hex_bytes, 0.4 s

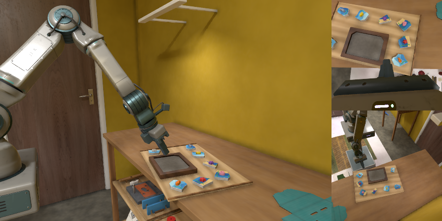R -12 293 808, 41 87 27, 57 -1 -82, 0. Camera 423, -1 17 99, 100 4 0

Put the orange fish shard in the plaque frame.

703A4D9529967F351AFFF
